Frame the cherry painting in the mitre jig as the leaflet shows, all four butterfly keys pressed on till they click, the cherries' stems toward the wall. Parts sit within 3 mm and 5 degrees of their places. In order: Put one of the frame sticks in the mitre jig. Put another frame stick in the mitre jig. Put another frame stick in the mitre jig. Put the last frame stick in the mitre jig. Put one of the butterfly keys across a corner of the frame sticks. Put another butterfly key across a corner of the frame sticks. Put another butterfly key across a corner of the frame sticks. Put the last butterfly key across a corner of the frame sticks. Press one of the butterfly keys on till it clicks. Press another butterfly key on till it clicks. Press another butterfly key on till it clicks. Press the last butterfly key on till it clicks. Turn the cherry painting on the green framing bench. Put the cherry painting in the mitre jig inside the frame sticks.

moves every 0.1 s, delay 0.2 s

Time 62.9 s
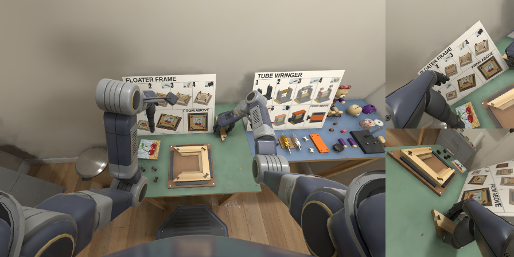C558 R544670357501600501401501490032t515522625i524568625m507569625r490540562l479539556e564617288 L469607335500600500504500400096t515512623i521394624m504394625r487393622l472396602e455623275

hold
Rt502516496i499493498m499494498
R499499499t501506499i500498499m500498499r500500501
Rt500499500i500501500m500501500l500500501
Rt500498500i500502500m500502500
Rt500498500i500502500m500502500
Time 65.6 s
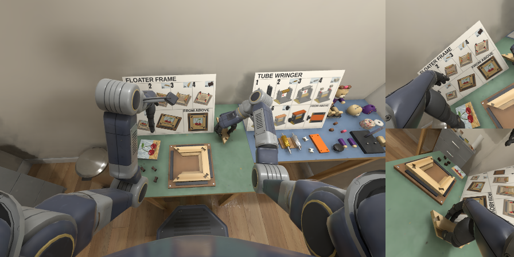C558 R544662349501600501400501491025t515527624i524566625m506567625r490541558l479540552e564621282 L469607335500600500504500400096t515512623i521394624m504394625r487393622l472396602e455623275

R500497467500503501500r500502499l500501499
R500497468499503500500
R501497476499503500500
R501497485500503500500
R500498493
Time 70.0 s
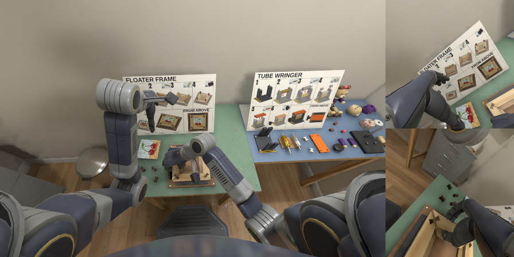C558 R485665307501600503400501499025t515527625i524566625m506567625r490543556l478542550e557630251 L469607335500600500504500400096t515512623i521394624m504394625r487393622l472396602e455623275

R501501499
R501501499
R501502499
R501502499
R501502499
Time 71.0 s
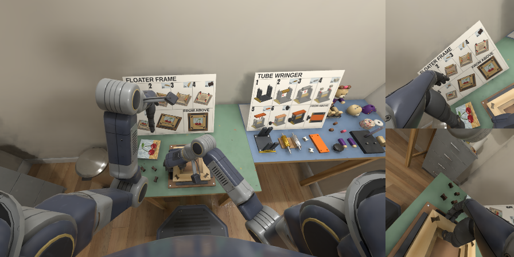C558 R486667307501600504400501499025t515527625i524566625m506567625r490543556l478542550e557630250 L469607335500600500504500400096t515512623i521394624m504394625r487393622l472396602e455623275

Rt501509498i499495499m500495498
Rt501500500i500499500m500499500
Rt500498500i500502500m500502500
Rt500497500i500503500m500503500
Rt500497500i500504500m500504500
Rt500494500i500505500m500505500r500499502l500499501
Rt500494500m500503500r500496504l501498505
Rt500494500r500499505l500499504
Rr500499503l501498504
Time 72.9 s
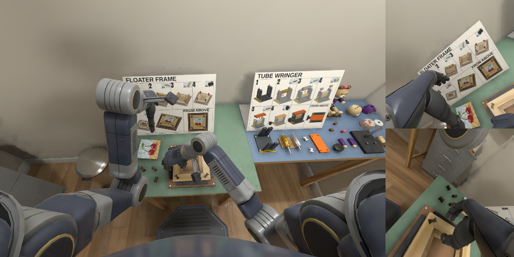C558 R486660307501600504400501500038t515520624i524573625m507573625r490540566l479539559e557630251 L469607335500600500504500400096t515512623i521394624m504394625r487393622l472396602e455623275

R540480503499511500500
R546487504499514500500
R547492504499515500500
R547495504499516500500
R547496505499516500500
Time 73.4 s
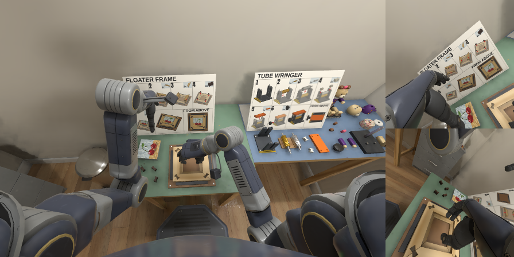C558 R505649309501600503402500518038t515520624i524573625m507573625r490540566l479539559e557630244 L469607335500600500504500400096t515512623i521394624m504394625r487393622l472396602e455623275

R547497505499516499500
R547497505499516499500
R548497504500516500500
R548498504500516500500
R547500503499515500500
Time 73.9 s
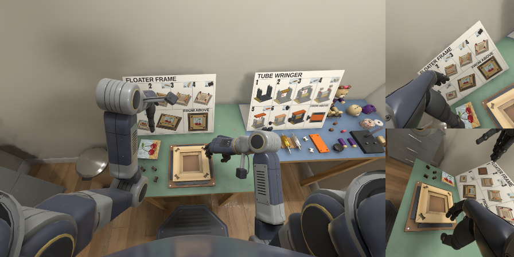C558 R532647312501600501412500547038t515520624i524573625m507573625r490540566l479539559e555629234 L469607336500600500504500400096t515512623i521394624m504394625r487393622l472396602e455623275

R546500502499515500500
R541499501499516500500
R533499500499516500500
R523499500500513499500
R514499500500509499500
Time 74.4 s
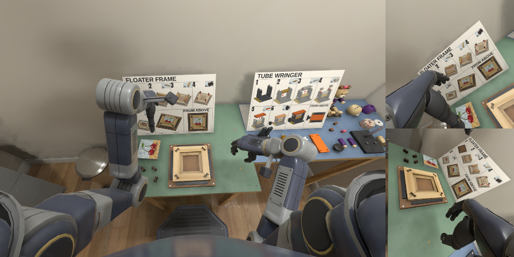C558 R556647313500600500430500571038t515520624i524573625m507573625r490540566l479539559e551629234 L469607336500600500504500400096t515512623i521394624m504394625r487393622l472396602e455623275

R508499500500505500500
R503500500500502500500
hold
hold
R499499499
hold
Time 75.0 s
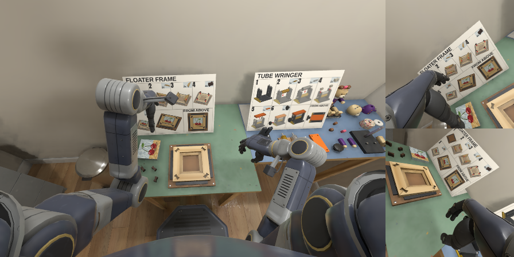C558 R562647313500600499439501579038t515520624i524573625m507573625r490540566l479539559e550629234 L469607336500600500504500400096t515512623i521394624m504394625r487393622l472396602e455623275

hold
Li499500500m500507500r500502500
Li497500500m500533494r500520501l501508504
Li495500500m501556473r501552487l503537506
Li495500500m502551457r502563458l507561486
Lm502528460r502543447l506554461
Lm501508478r502515460l505528455
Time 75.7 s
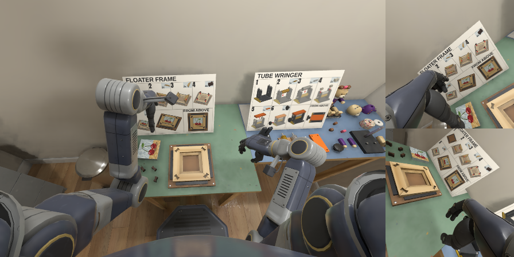C558 R562646313500600500439501579038t515520624i524573625m507573625r490540566l479539559e550629234 L469607336500600500504500400080t515512623i517395624m505440610r488431617l473420609e455623275

Lm500503491r501501486l501504473
Lm500501494r500500498l500500491
Lt500499500i500502501m500500496r500500497l500499495
L499502497500501500500t500491502i500515502l500500496
L498505495500503500500t500488501i500517501
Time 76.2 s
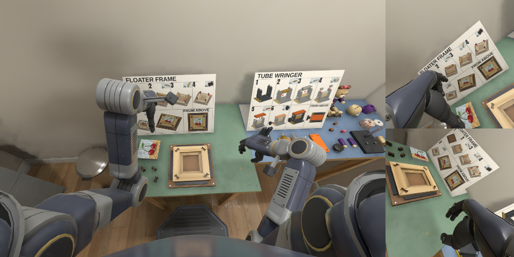C558 R562646313500600500439501579038t515520624i524573625m507573625r490540566l479539559e550629234 L469607336500600500504500400072t515512623i515395624m506457575r490460570l479461563e455623275

L497512491500506500500t500485501
L495519486500510500500t500489500i500510500
L492526481500512500500t500489500i500513500
L490532477501512500500t500488500i500513500
L490535475501512500500t500489500i500512500
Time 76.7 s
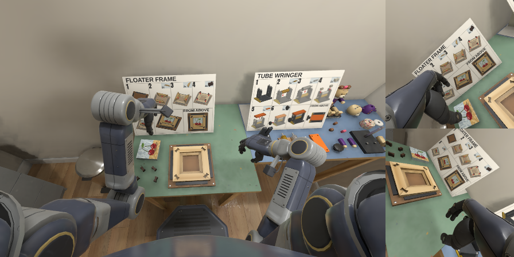C558 R562647313500600499439501579038t515520624i524573625m507573625r490540566l479539559e550629234 L467614331500600500493500400045t515495625i515415625m506456574r490460566l479461560e453626268

L492535474500512500500t500490500i500512500
L492536475500512500500t500491500i500507500
L492537477500512499500t500491500i500505500
L493538479500512500500t500497500
L493539481500512500500t500494499i501511498m500500499r500499499l500500499
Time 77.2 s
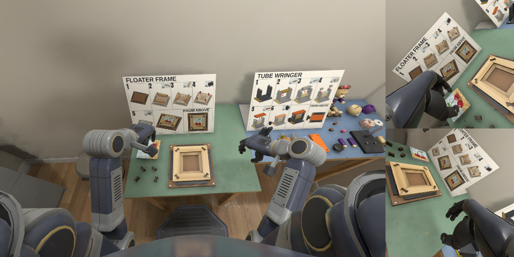C558 R562646314500600500439501579038t515520624i524573625m507573625r490540566l479539559e550629235 L463634318500600500470500405021t515480625i515432625m506456574r490460566l479461560e451630237

L494540485500512500500t500497500i500502500m501500500r500499500l501500500
L495541489500513500500t500492498i500507498m500500499r500500499l500500499
L496539492500512500500t501482495i502513495m500500497r500500497l500500498
L497534494501512500500t499499500i499497500m500500501r500501500l500500501
L498525496501510500500i499492502m500500501r500500501l500500501
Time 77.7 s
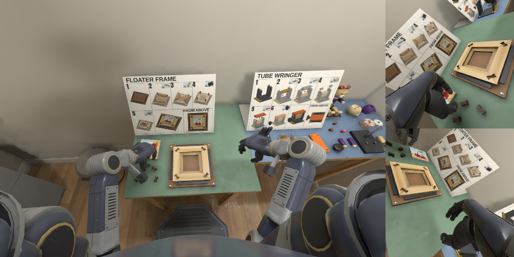C558 R562646314500600500439501579038t515520624i524573625m507573625r490540566l479539559e550629235 L459656310500600500448500415008t515471624i516439624m506456574r490460565l479461559e453626218

L499515497500507500500t499509503
L500507498
L500502499500501500500
hold
L500499499
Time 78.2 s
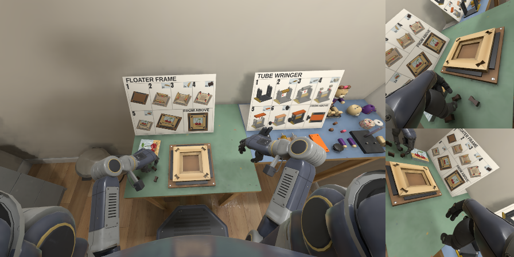C558 R562646314500600500439501579038t515520624i524573625m507573625r490540566l479539559e550629235 L459666309500600500437500422011t515472624i515435625m506456574r490460566l478461560e453625216

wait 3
L500499499
hold
hold
L500500499
L500504499501500499500
L501507500502500499500
L501509500
L500509499
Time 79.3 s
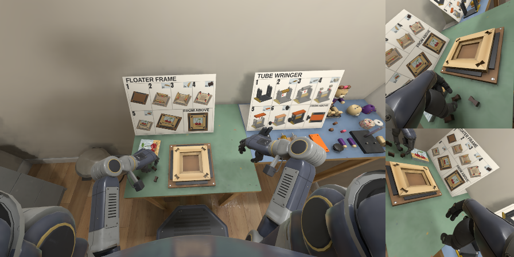C558 R562647314500600500439501579038t515520624i524573625m507573625r490540566l479539559e550629235 L459667309501600501437501422012t515472625i515435625m506456574r490460566l478461560e453625216

L500507499
L500505500
hold
hold
Lt500495500i500503500
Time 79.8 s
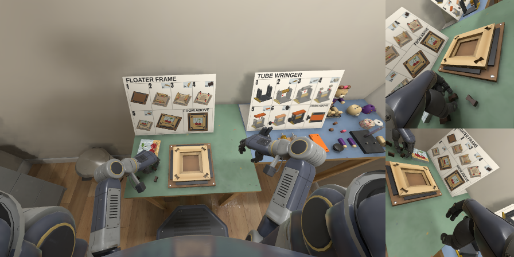C558 R562646314500600500439501579038t515520624i524573625m507573625r490540566l479539559e550629235 L459671309501600502437502422012t515472625i515435625m506456574r490460566l478461560e453625215

Lt500494500i500504500
Lt500494500
Lt500495500i500504500
Lt500495500i500504500
Lt500495500i500504500
